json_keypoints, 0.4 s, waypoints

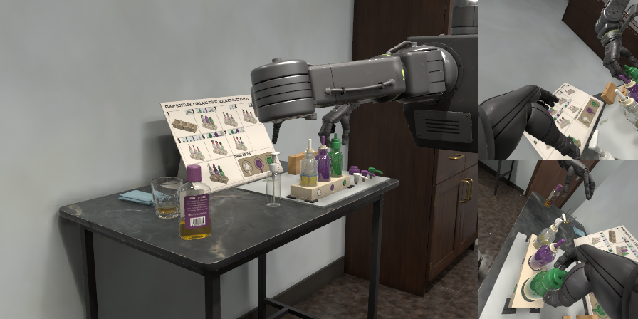R 441 -130 146, -1 -3 -100, 45 89 -3, 43, tips 12 11 105, 20 67 106, 6 67 106, -8 34 55, -18 33 50. L 475 135 220, 47 -43 -77, -57 51 -64, 80, tips 13 7 104, 18 -86 105, 3 -85 106, -11 -86 103, -24 -86 87. Base. Camera -310 1153 397, 65 -73 -20, -75 -66 -1
{"right": {"points": [442.2, -127.1, 266.3, 426.8, -158.5, 147.2, 455.2, -101.9, 145.5], "thumb": [12.4, 11.5, 104.9], "index": [19.7, 67.4, 105.7], "middle": [5.8, 67.5, 105.5], "ring": [-8.0, 34.1, 55.3], "little": [-17.8, 32.7, 49.9]}, "left": {"points": [418.3, 187.1, 312.5, 446.7, 161.0, 188.4, 503.9, 109.8, 252.4], "thumb": [12.7, 6.9, 104.4], "index": [18.2, -86.0, 105.3], "middle": [3.5, -85.4, 105.7], "ring": [-10.9, -85.5, 102.5], "little": [-23.5, -85.6, 87.0]}, "base": [0.0, 0.0, 0.000]}

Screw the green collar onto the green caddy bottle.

{"right": {"points": [441.2, -127.2, 268.6, 409.8, -131.6, 148.6, 472.9, -123.9, 148.7], "thumb": [12.6, 10.7, 104.9], "index": [19.7, 67.5, 105.7], "little": [-17.2, 32.5, 49.4]}, "left": {"points": [418.4, 187.2, 312.4, 446.9, 161.0, 188.3, 504.0, 110.0, 252.4], "thumb": [13.3, 7.2, 104.6], "index": [18.1, -86.0, 105.4], "middle": [3.5, -85.5, 105.7], "ring": [-10.9, -85.7, 102.5], "little": [-23.4, -85.7, 87.4]}, "base": [0.0, 0.1, 0.000]}
